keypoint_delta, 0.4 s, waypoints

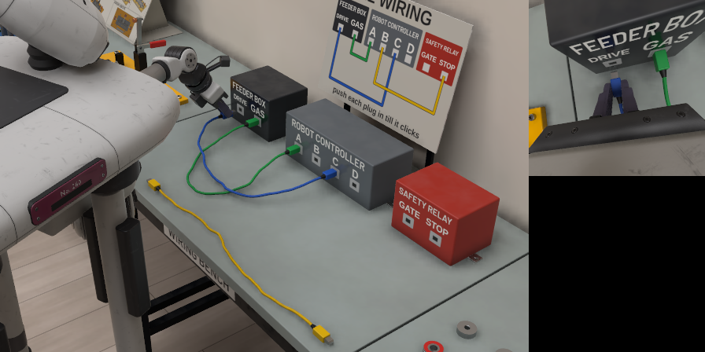R -104 992 1876, 46 82 34, 59 0 -81, 17. Base. Camera 1049, 0 54 84, 100 0 0

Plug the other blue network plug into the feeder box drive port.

R512498508508501486489501514 B500500500
